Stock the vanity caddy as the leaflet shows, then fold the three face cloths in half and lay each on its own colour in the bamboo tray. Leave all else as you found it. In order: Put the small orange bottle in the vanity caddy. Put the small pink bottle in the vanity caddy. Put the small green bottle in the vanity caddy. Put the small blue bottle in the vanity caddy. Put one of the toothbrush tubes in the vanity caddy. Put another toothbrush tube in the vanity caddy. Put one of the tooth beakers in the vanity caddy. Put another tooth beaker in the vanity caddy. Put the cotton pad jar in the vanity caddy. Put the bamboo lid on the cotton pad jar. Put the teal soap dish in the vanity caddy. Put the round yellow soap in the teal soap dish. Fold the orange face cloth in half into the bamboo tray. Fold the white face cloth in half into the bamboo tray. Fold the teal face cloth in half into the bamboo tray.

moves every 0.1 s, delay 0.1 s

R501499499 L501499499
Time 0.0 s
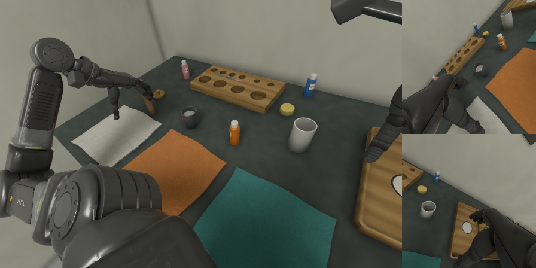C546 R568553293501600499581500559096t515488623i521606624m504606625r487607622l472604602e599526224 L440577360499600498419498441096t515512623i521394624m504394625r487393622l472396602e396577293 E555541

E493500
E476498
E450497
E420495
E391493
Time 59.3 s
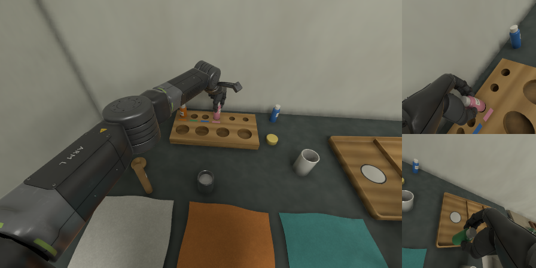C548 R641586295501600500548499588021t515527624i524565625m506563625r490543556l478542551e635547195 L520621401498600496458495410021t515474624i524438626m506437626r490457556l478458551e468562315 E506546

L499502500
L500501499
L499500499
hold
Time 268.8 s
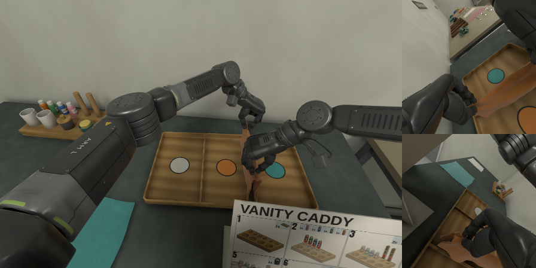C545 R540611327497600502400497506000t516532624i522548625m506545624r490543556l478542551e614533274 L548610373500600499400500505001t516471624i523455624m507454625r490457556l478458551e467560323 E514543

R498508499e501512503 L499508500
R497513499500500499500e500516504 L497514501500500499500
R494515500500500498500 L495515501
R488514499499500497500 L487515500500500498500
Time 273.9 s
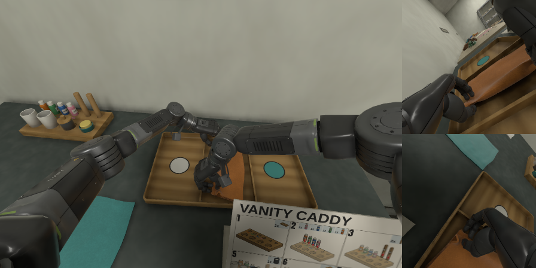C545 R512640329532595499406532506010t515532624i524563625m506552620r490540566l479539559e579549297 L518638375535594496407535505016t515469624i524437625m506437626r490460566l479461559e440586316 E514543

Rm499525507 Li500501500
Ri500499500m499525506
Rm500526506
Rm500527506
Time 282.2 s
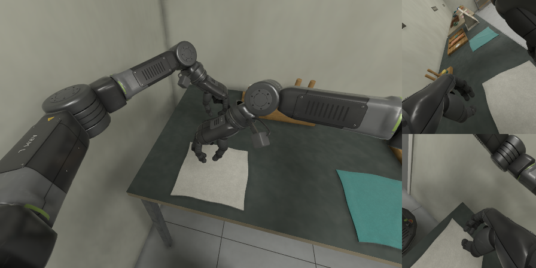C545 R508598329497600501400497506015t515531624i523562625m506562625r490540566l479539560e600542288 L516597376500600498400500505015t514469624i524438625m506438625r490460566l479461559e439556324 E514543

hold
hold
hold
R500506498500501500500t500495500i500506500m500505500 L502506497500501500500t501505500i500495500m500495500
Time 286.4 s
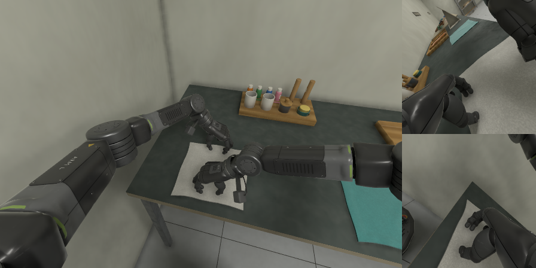C545 R509641327498600502403498523041t515516624i524572625m506573625r490540566l479539560e596560289 L520641371500600498403500522040t515483625i524428626m506428625r490460566l479461559e450577321 E514543

Rt500505500 Lt500493499i499504499m500503499
Rt501508500i500496500m500496500 Lt501481496i499509498m500508498r500500497l500499498
Rt501513500i500495500m500495500 Lt502471493i498514497m500512496l501500497
Rt500504500i500494500 Lt502472492i499514497m500513496r500500497l501500497
Rt500500499i500494500m500495500 Lt502481494i499512497m500510497r500500497l501499498
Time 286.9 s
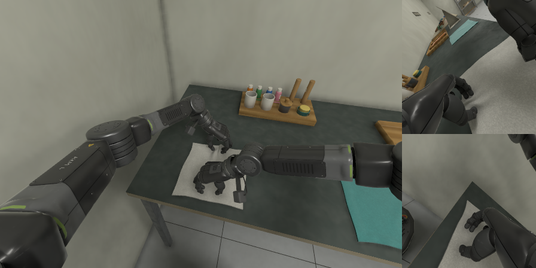C545 R509641327498600502403498523033t515521625i524569626m506568625r490540566l479539560e596560289 L520641371500600498403500522010t516463621i523438624m506437623r490460564l479461557e450577321 E514543

Ri500495500m500495500 Lt501488496i499510498m500508498r500500497l500500498
Rt501514497i499495498m500496498r500500499l500500499 Lt501488495m500508498r500500497l500500498
Rt502526494i499491496m500493496r500500497l500500497 Lt501486494i499511497m499509497r500500497l500500498
Rt503533490i498488495m500490495l501500497 Lt501487495i499510497m499508498l500499498
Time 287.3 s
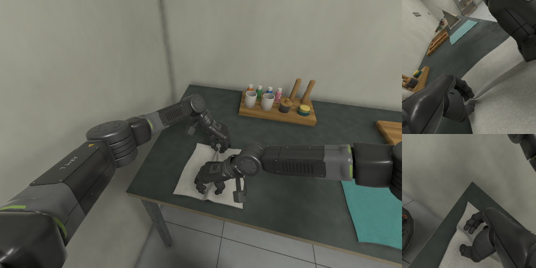C545 R509641327498600502403498523023t515525624i523563625m506563624r490540565l479539559e597560289 L520641371500600498403500522003t517460621i523441624m506442623r490460560l479461555e450577321 E514543

Rt503523492r500500497 Lt500492498i499508498m499506499r500499497l500499498
Rt502513495i499493498m499494498r500500497l501501497 Lt499496500i499505499m500503500l500499498
Ri499492498 Lt500490497i499508498m500506498
Rt502513495i499491498m499494498r500500497 Lt501481492i498513495m500511495r500499499l500499499
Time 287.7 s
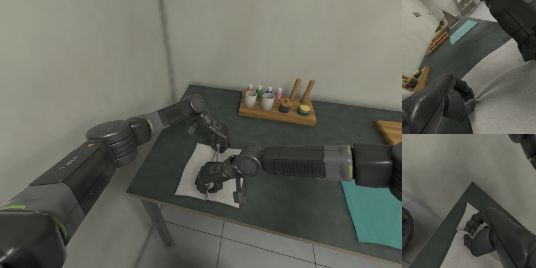C545 R509641326498600502403497523001t516542620i522558623m506557622r490540561l479540556e596561289 L520640371500600498403500522003t517461622i523442625m506443624r490459557l479459552e450577321 E514543

Rt502514494i499490497m500493498r500501497l500500498 Lt501480491i498514495
Rt502515494i499489497m500492498l500500498 Lr499499499
Rt502516494i499488497r500501497l500500498 Lm499511495r499499499
Rt502517493i499488496m500492497l500501498 Lt501480491
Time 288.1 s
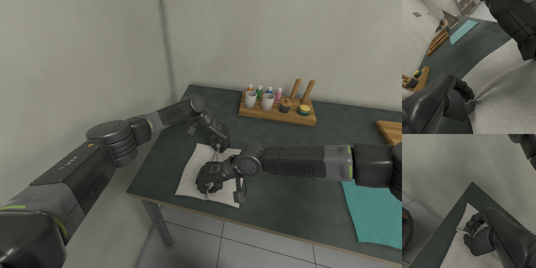C545 R509641327498600502403497523000t516542621i523557624m506556623r490541558l479540553e596560289 L520640371500600498403500522001t517460622i523443625m507444624r490458557l478458551e450577321 E514543

Ri498488495m500491496r500501498 Li498514495r500499499
R500498499499500500500t502519492i498487495m500490496 L499499499t501479491
R500494499r499501499l500501499 L499494499m499511495
R499488499r499501499 L499488500t501478491m499511495
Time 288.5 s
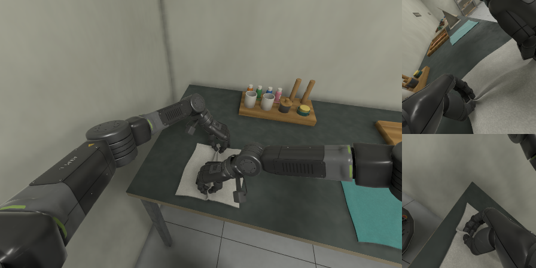C545 R509641327498600502403497523000t517542622i524557625m507555623r490542556l479541551e597560289 L520640371500600498403500522001t517461622i525444625m506445624r490457556l478458551e450577321 E514543

R499481498t501520491i497486495m499489495 L500482500i496514494m499512494
R499478498r500501500e502484501 L501478499t501477490
R500478499 L501477498i496515494
R500479499t501521491 L500478499
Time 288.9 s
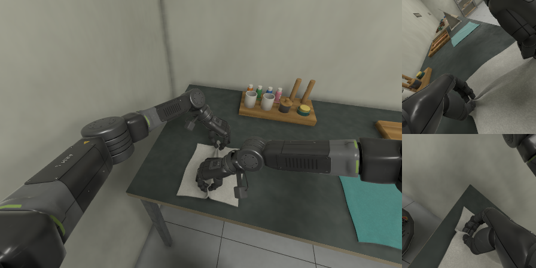C545 R509634326498600502403497523000t517541622i524556625m507555624r490543556l478542551e598554289 L520633371500600498403500522001t517460623i524444625m506445624r490457556l478458551e447574322 E514543

R500478499 L499478500
R499478499t501522490i497486494m498489494 L500479499m500512494
R499478499m498488494 L501478499e498488503
R499478498 L501478499e498487503
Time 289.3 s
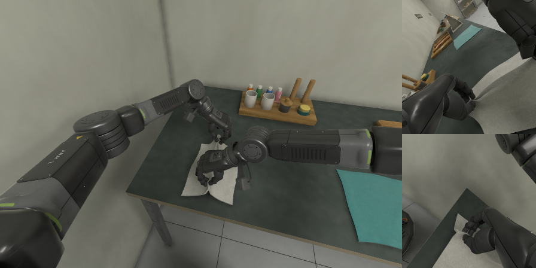C545 R508625326498600501403498523000t517541622i525556625m507555624r490543556l478542551e599550288 L520624371500600498403500522000t517460623i524444626m506446624r490457556l478458551e445570322 E514543

R500477498 L500478499i497516494e498488502
R501478498 L500478498
R501478499 L500477498t501476490m498512494
R501479499 L501478498
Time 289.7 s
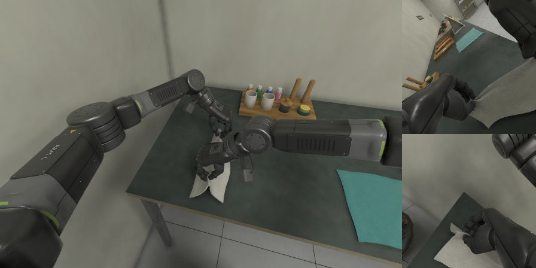C545 R509616326498600502403497523000t517541622i525555625m506555624r490543556l478542551e600545287 L520616371500600498402500522000t517461623i525445626m507446625r490457556l478458551e444565323 E514543

R500478499 L501478499t501475489m498513493
R500478498e501486498 L500479499i496516493
R500478498 L500478499
R499478499 L500478499
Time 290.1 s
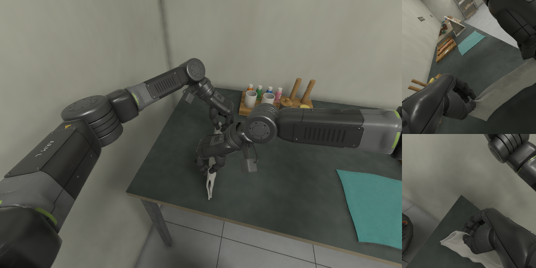C545 R509608326498600502403497523000t517541622i525555625m506555624r490543556l478542551e601540286 L520607371500600498403500522000t517461623i526446626m504448624r490457556l478458551e443561324 E514543

R499478499 L500477499
R500480499 L499480499i494514494
R501484499 L499485499
R501490498 L500490499m502511494
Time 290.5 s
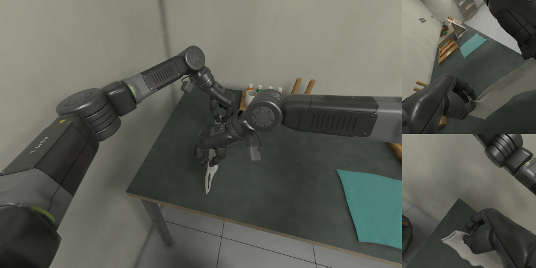C545 R508599326498600502403498523000t517541622i525555625m506555624r490543556l478542551e601537285 L520599371500600498403500522000t517461623i526446625m503448624r490457556l478458551e443558324 E514543

hold
hold
R500499499 Lt501475489i494515494m499512494
hold
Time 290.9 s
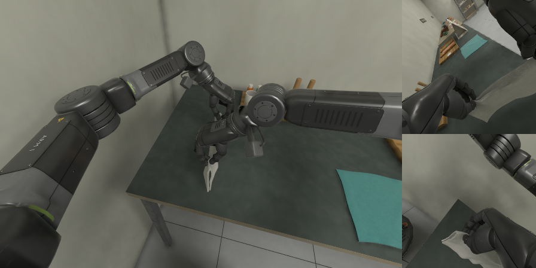C545 R509598326498600502403497523000t517541622i525555625m506555624r490543556l478542551e601536285 L520598371500600498403500522000t518460623i526446626m507448624r490457556l478458551e443558324 E514543

Li495516493
Lt500473488i496518493
Lm496512494
hold
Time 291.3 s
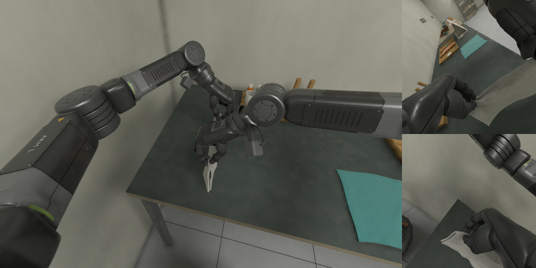C545 R509598326498600501403497523000t517541622i525555625m506555624r490543556l478542551e601536285 L520598371500600498403500522000t519461624i525445626m509448625r490457556l478458551e443558324 E514543

Lm498513493
hold
hold
hold
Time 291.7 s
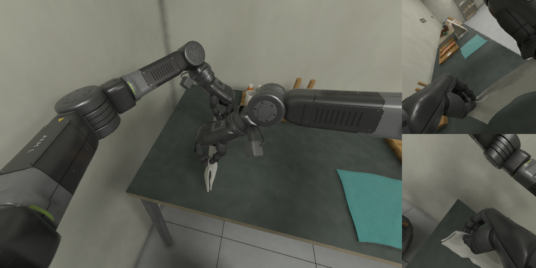C545 R509598326498600501403497523000t517541622i525555625m506555624r490543556l478542551e601536285 L520598371500600498403500522000t517461624i524446626m502450624r490457556l478458551e443558324 E514543

hold
hold
hold
hold
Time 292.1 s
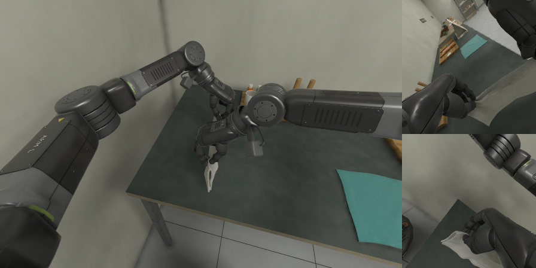C545 R509598326498600501403498523000t517541622i525555625m506555624r490543556l478542551e601536285 L520598371500600498403500522000t517461624i524446626m502450624r490457556l478458551e443558324 E514543

hold
hold
hold
hold
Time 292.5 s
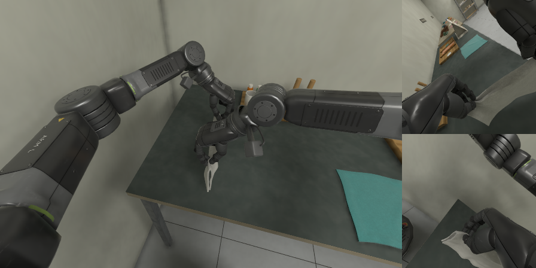C545 R509598326498600501403498523000t517541622i525555625m506555624r490543556l478542551e601536285 L520598371500600498403500522000t517461624i524446626m502450624r490457556l478458551e443558324 E514543

hold
hold
hold
B501499500
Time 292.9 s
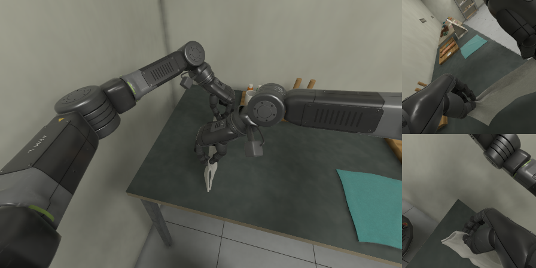C545 R509598326498600501403498523000t517541622i525555625m506555624r490543556l478542551e601536285 L520598371500600498403500522000t517461624i524446626m502450624r490457556l478458551e443558324 E514543

B503495500
B505489499
L502499500 B508482498
B511476498
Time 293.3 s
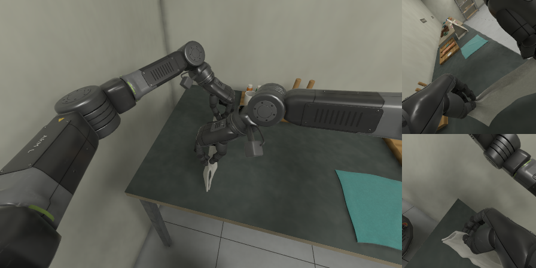C545 R509598326498600501403498523000t517541622i525555625m506555624r490543556l478542551e604536285 L521598371500600498403500522000t517461624i524446626m502450624r490457556l478458551e446558325 E514543

B514471498
B516466497
B518461496
B520457496
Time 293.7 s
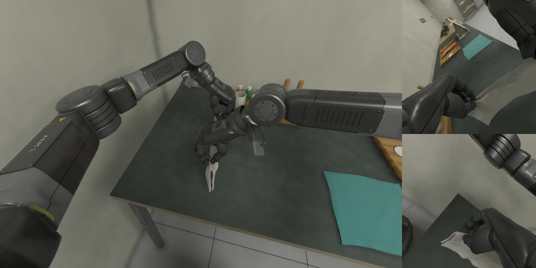C545 R509598326498600501403498523000t517541622i525555625m506555624r490543556l478542551e604536286 L521598371500600498403500522000t517461624i524446626m502450624r490457556l478458551e446557325 E514543

B522452496
B524447496
B526444496
B528441495
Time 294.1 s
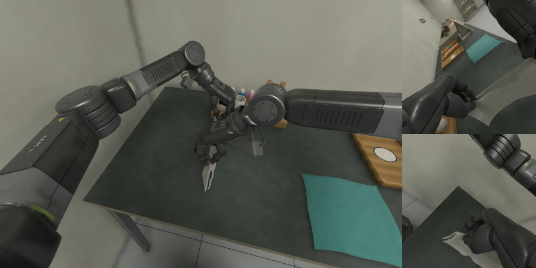C545 R509598326498600501403498523000t517541622i525555625m506555624r490543556l478542551e605536286 L521598371500600498403500522000t517461624i524446626m502450624r490457556l478458551e447558325 E514543

B529438494
B530435494
B531434495
B532432495
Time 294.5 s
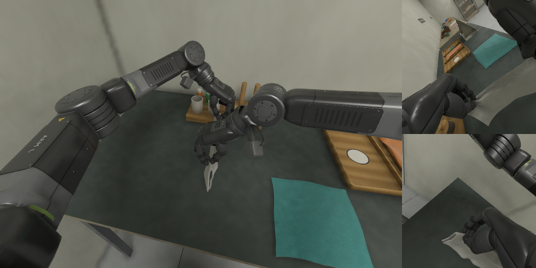C545 R509598326498600501403498523000t517541622i525555625m506555624r490543556l478542551e605536286 L520598371500600498403500522000t517461624i524446626m502450624r490457556l478458551e447558325 E514543

B533430494
B532431494
B532430494
B532431494
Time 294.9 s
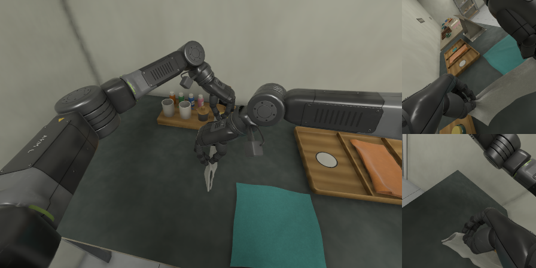C545 R509598326498600501403497523000t517541622i525555625m506555624r490543556l478542551e605536286 L520598371500600498403500522000t517461624i524446626m502450624r490457556l478458551e447558325 E514543

B532432494
B531434494
B529436495
B529438495
